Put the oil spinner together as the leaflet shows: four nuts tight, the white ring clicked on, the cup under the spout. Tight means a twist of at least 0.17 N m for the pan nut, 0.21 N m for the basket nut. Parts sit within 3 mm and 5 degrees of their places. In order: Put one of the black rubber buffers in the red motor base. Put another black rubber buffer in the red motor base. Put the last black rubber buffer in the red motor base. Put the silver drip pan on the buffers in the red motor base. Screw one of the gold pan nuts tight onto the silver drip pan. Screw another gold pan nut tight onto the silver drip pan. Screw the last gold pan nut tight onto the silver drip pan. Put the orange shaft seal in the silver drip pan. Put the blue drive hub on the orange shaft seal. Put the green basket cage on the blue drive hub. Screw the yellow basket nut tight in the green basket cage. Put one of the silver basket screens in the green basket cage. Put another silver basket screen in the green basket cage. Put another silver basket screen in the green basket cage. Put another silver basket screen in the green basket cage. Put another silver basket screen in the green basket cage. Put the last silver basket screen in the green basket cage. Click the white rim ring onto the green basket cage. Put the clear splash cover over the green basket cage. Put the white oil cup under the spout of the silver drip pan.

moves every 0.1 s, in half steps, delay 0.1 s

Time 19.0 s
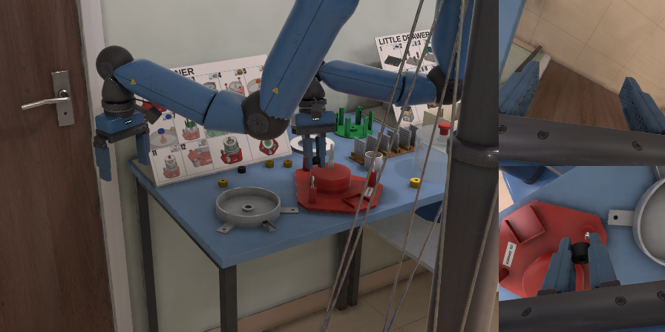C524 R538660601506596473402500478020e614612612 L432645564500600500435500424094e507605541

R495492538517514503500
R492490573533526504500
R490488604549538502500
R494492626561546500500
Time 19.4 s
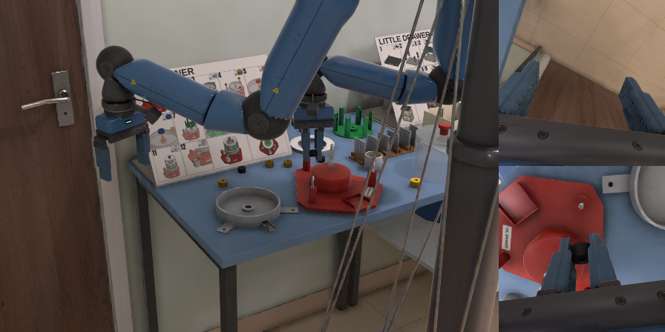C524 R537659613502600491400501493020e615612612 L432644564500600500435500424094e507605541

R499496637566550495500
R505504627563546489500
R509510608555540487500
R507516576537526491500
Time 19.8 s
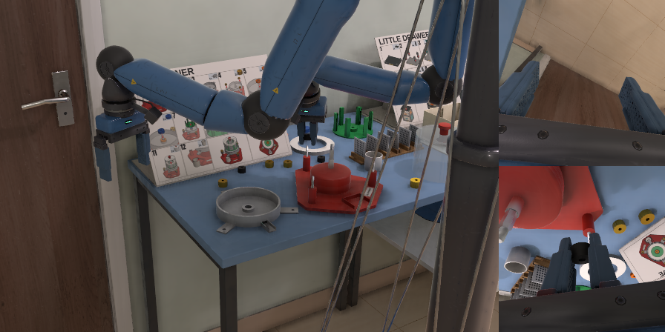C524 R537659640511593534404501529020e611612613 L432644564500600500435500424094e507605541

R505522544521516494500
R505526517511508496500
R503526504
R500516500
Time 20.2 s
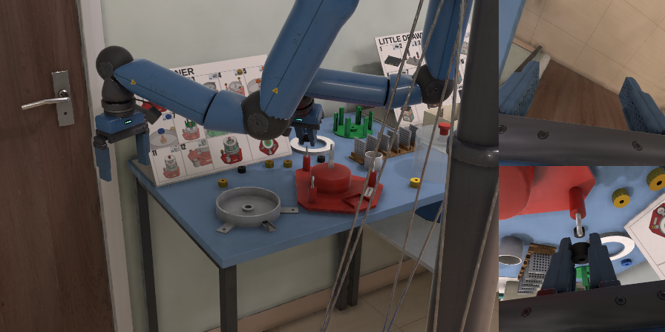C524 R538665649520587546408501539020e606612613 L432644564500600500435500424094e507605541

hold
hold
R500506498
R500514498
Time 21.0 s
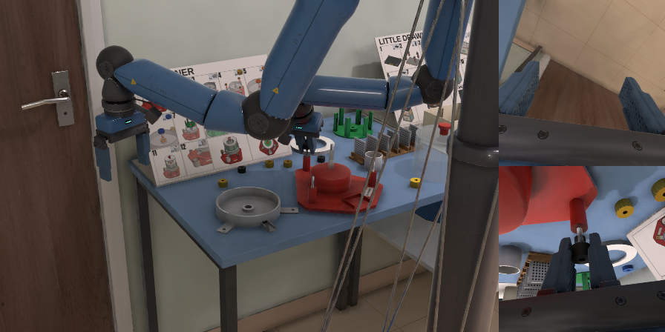C524 R538670649520587546408501539020e606612613 L432644564500600500435500424094e507605541

hold
hold
hold
R500500500500498500515
R500500500500498500510
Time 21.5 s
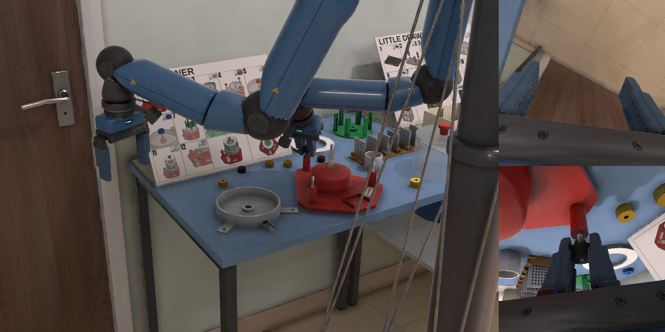C524 R538671649520587545408501539020e606612613 L432645564500600500435500424094e507605541

hold
hold
hold
hold
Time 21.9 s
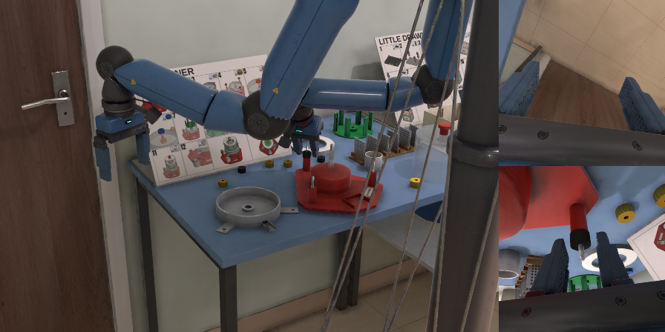C524 R538671649519587545408501538035e606612613 L432644564500600500435500424094e507605541

hold
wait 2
R500496498
R500482500
R498468500498500500500
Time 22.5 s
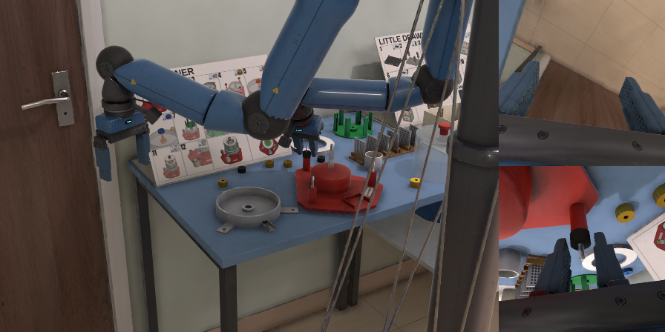C524 R538670648519587545408501538030e606612613 L432645564500600500435500424094e507605541

R487458498495492503500
R467458498491480504504
R431478501478460504500
R394506503468442504500
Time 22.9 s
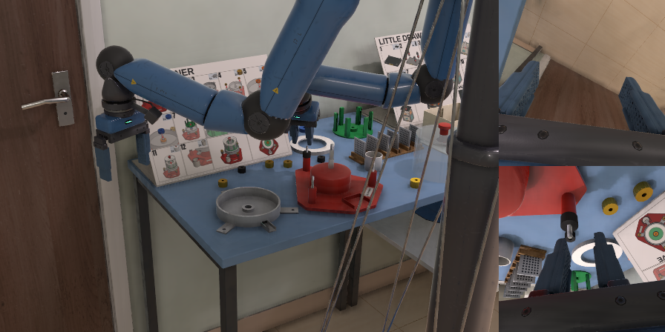C524 R533662648512590542404500527030e606612613 L433644564500600500435500424094e507605541

R378534504462432503500
R379552506459430500500
R391554505464438495500
R407550504470446494500
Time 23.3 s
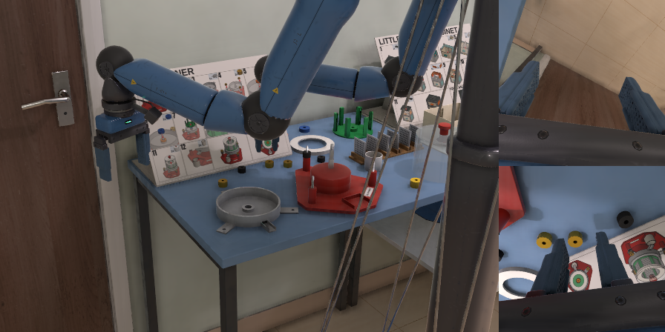C524 R507670649497599516403501478034e589609618 L432644564500600500435500424094e507605541

R433540503476458494500
R458526502485472495500
R478514500491484498500
hold
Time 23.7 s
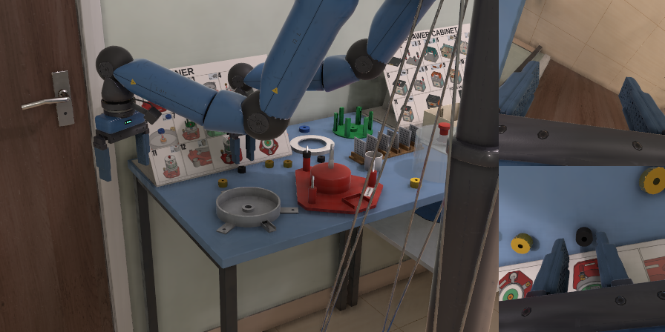C524 R494678650500600501412500452034e569601626 L432645564500600500435500424094e507605541

hold
hold
R500500500
R500504500 L500500500
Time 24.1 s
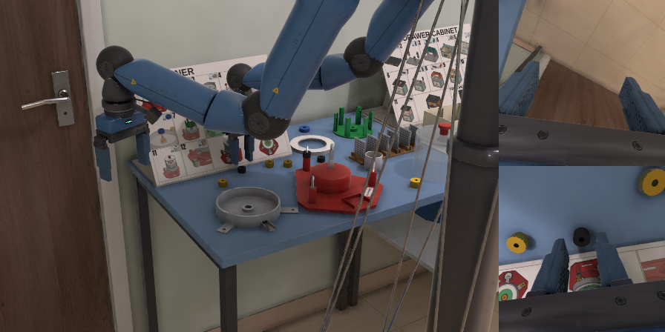C524 R494678650500600500413500450034e568600627 L432644564500600500435500424094e507605541

R500516500
R500528500
R500534502
R500530502
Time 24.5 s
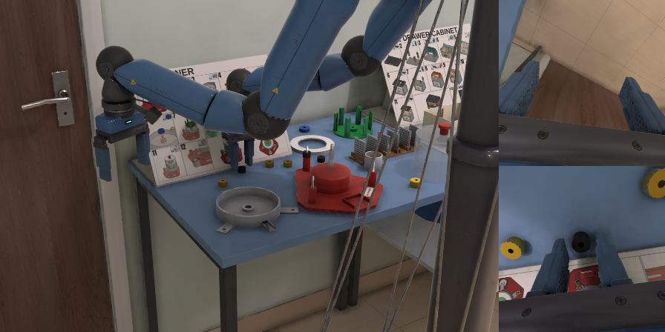C524 R493682650500600500413500451034e566599627 L432645564500600500435500424094e507605541

R500516500
hold
hold
R502498500500500500466
hold
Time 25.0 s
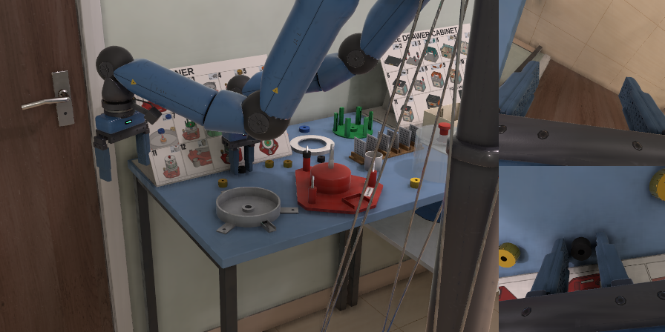C524 R493686650500600500413500451034e565598628 L432645564500600500435500424094e507605541

hold
hold
hold
hold
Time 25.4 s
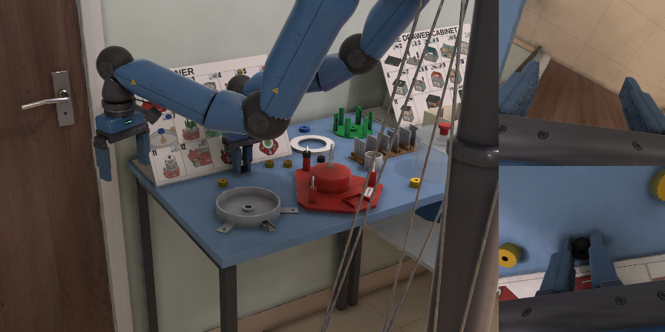C524 R494685650500600500413500451021e565598628 L432645564500600500435500424094e507605541

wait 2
R502486498
R508472490500498500500
R526460468500492500500
R546454446500488498500
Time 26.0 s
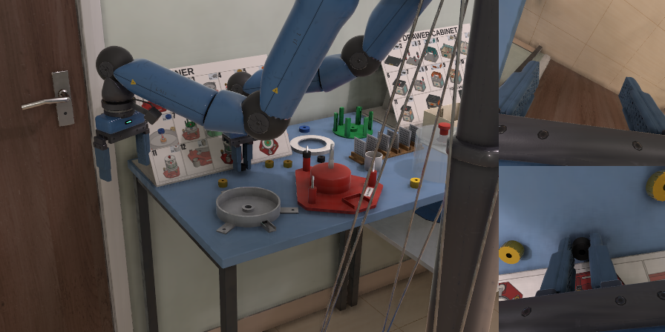C524 R494682649499600500413499450021e567600626 L432645564500600500435500424094e507605541

R562450424500484498500
R574448412498480498500
R581452404498478498500
R582458402498478498500
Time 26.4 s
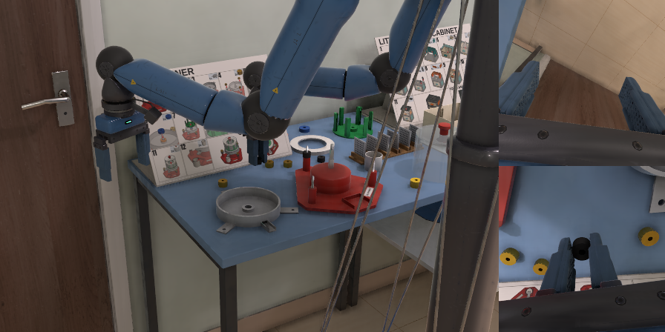C524 R507671634500600500420500440021e585608618 L432645564500600500435500424094e507605541

R584464402500478498500
R585470404500478498500
R580478409500480500500
R571488419498480500500
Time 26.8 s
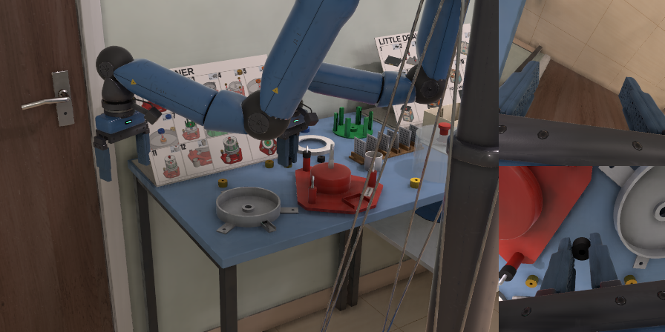C524 R525663613500600500431500428021e604612613 L432645564500600500435500424094e507605541

R553494440498486500500
R534498465500492498500
R515502483500496498500
hold
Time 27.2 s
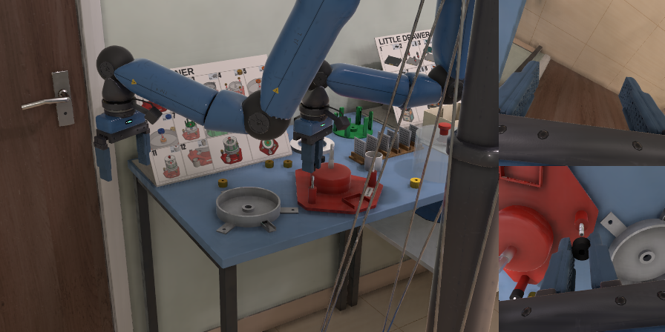C524 R537661600500600500439500421021e615612613 L433644564500600500435500424094e507605541

hold
hold
R502506500
R504516499
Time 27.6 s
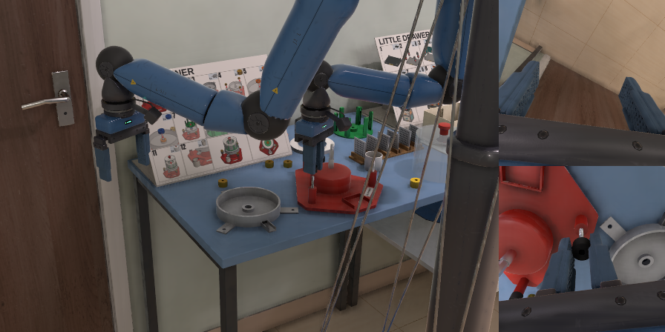C524 R537662599500600500439500421021e615612613 L432645564500600500435500424094e507605541

R502520498500498500500
R500520500
R500524500
R500532500
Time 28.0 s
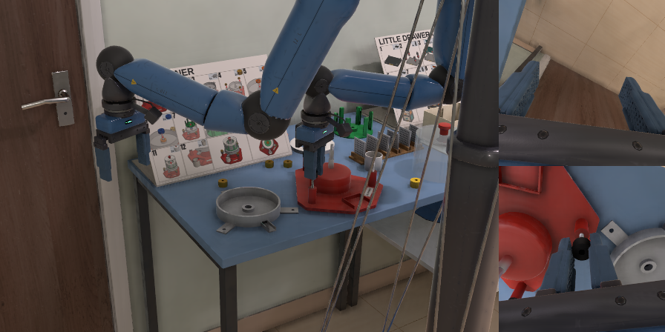C524 R537665599500600500440500420021e616612613 L432645564500600500435500424094e507605541

R500530500
R502526500
R502514500
hold
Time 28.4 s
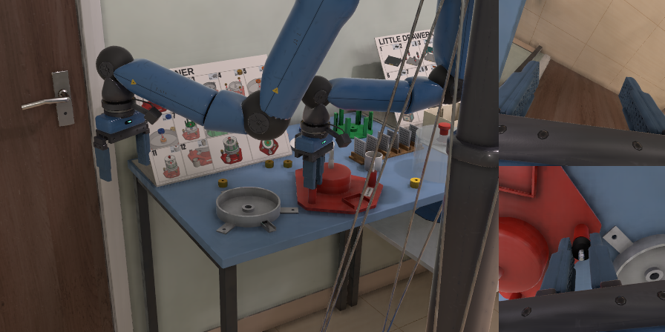C524 R537672599500600500440500420021e616612613 L432645564500600500435500424094e507605541

R500500500
hold
R500500500500500500515
R500500500500500500509
hold
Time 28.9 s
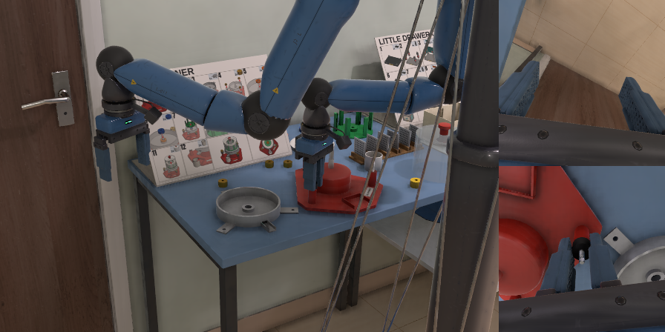C524 R537672599500600500440500420028e616612613 L432645564500600500435500424094e507605541

hold
hold
hold
R500496500
R500484500
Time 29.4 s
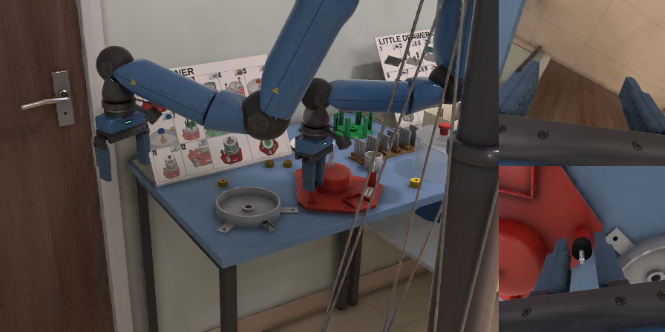C524 R537672599500600500440500420030e616612613 L432645564500600500435500424094e507605541

R500468502
R499454515500506500500
R496446533500512502504
R498446570500524502500
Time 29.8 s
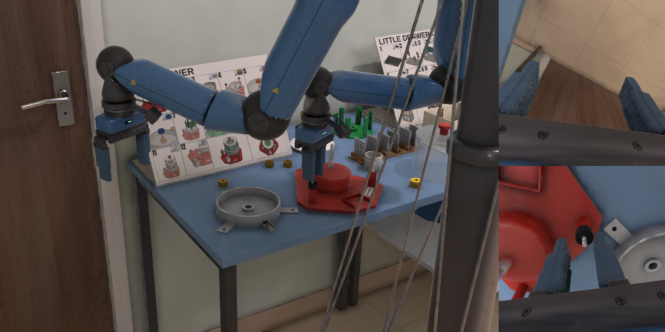C524 R537664602499600500437499422030e616612613 L432645564500600500435500424094e507605541

R504454603502534502500
R512470622502540500500
R519488629502544500500
R527510627502546500500
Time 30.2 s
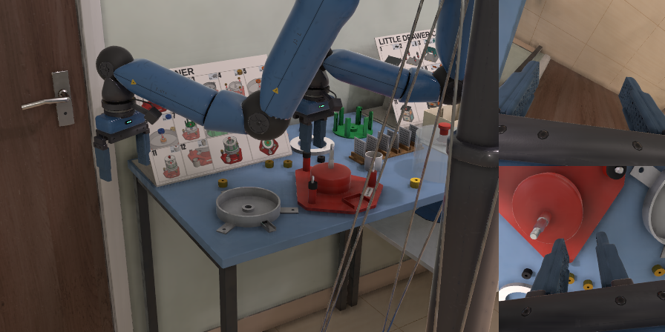C524 R538656624499600500419499441034e617612612 L432645564500600500435500424094e507605541

R533530624502548500500
R536548617502550498500
R532562612502548498500
R528570598502544500500
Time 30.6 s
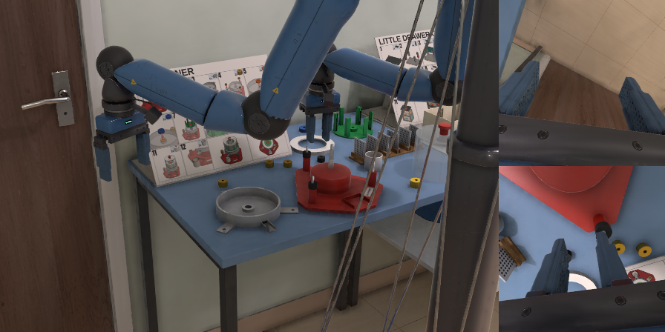C524 R545664651499600500404499474034e615612611 L432645564500600500435500424094e507605541

R520570582500538500500
R513556556500528498500
R507536533502518500500
R503518514
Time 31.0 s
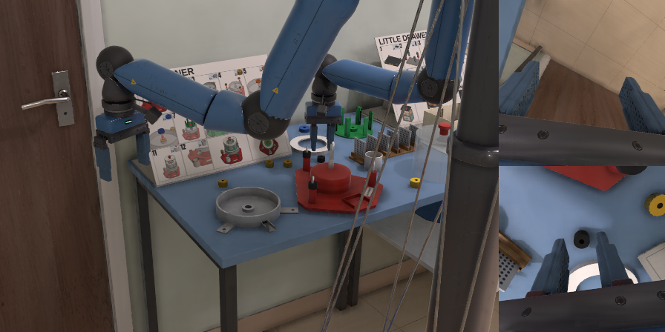C524 R549677667500600499400500500034e609612614 L432645564500600500435500424094e507605541

hold
hold
R500500500500500500500
R500502502
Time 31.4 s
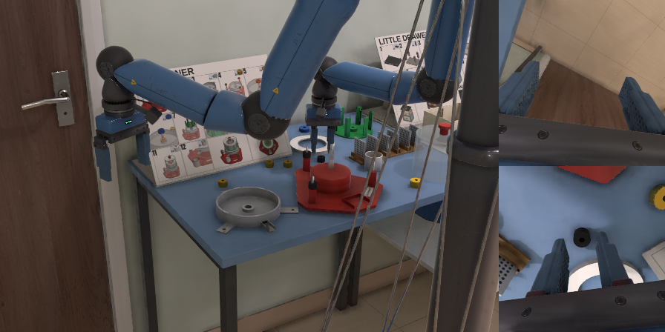C524 R550678667500600500400500500034e609612614 L432645564500600500435500424094e507605541

R500514502
R500526500
R500532500
R500530500
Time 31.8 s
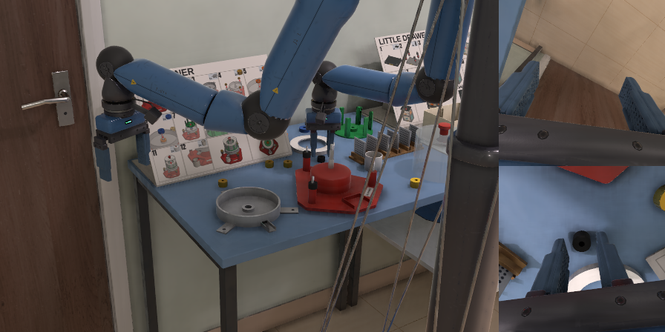C524 R549682667500600500400500500034e609612615 L432645564500600500435500424094e507605541

R500518500
R500506500
hold
R502500500500500500466
hold
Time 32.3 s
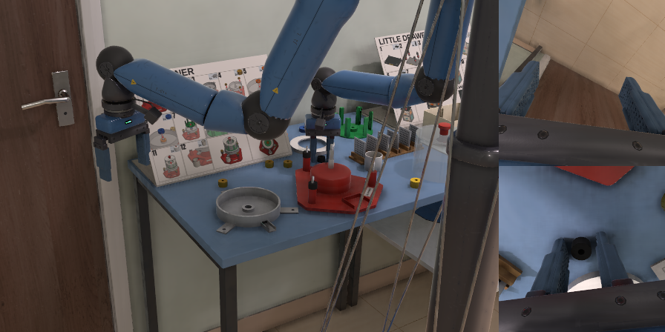C524 R549686667500600500400500500034e608612615 L432645564500600500435500424094e507605541

hold
hold
hold
hold
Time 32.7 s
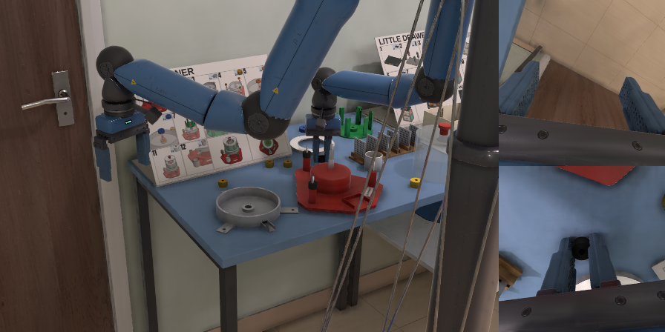C524 R550686667500600500400500500020e608612615 L432645564500600500435500424094e507605541

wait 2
R501484496
R506468489500498500500
R522454467500492500500
R540444443500484500500
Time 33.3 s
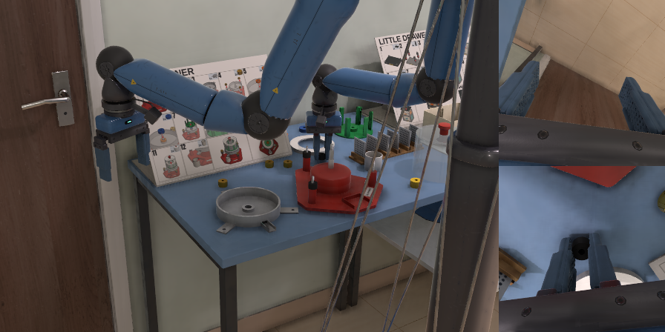C524 R550682666500600500400500500020e610612614 L432645564500600500435500424094e507605541

R556438422500478500500
R563438406498474500500
R567444397498474498500
R567454395498474498500
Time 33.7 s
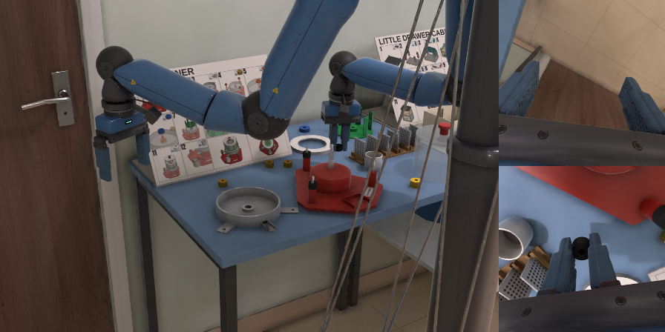C524 R561669650499600500401499485020e625610602 L432645564500600500435500424094e507605541

R561470398498474500500
R555482406500476500500
R541492431500482500500
R526498456498488500500
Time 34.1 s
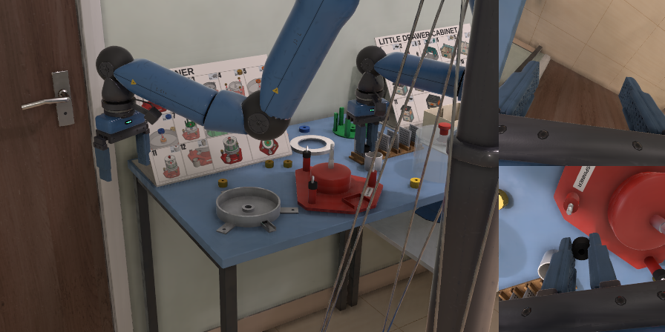C524 R574662628500600500406500466020e648603597 L432645564500600500435500424094e507605541

R510502480
hold
hold
hold
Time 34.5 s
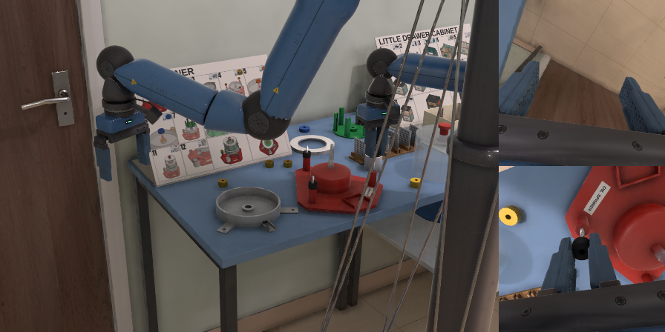C524 R578662623500600500408500461020e654600599 L433644564500600500435500424094e507605541

R500508500
R500516500
R500518500
R500520500
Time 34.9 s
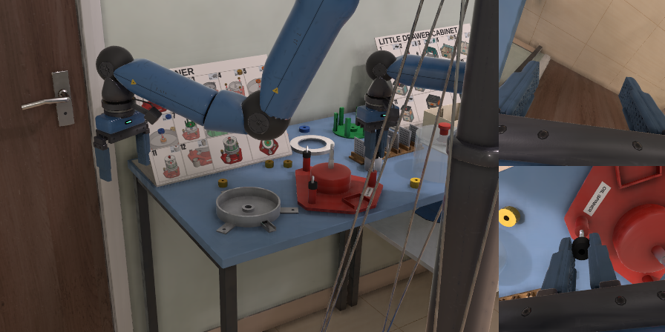C524 R578663623500600499408500461020e654600599 L432645564500600500435500424094e507605541

R500526500
R500530500
R500530500
R500526500
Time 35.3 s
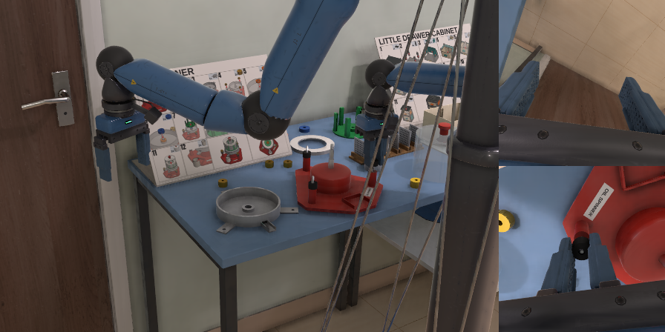C524 R578669623500600499408500461020e654601600 L432645564500600500435500424094e507605541

R500514500
hold
hold
R500500500500500500515
R500500500500500500511
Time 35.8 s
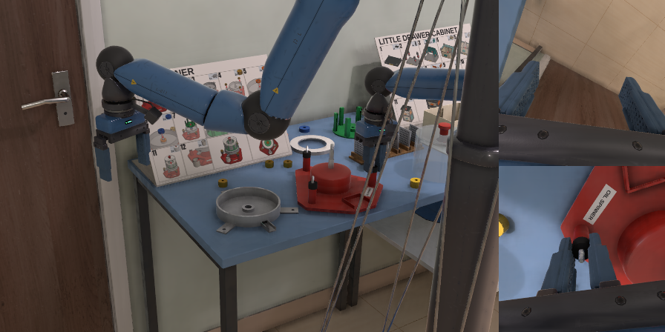C524 R577673623500600500408500461020e653601600 L432645564500600500435500424094e507605541

hold
hold
hold
hold
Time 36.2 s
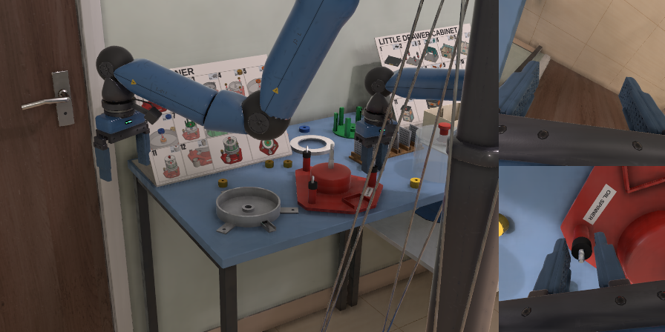C524 R577673623500600500408500461031e653601600 L432645564500600500435500424094e507605541

R502492498
R502478500
R495460497500498500500
R484442493500496500500
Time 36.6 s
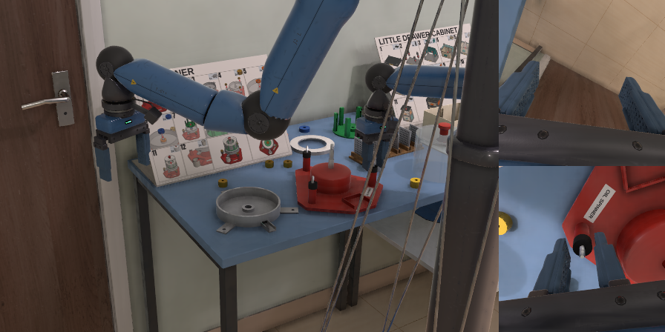C524 R577668622500600500408500461031e654601600 L432645564500600500435500424094e507605541

R460440482500492500516
R428454465500486500500
R401474454500482498500
R388492449500482498500
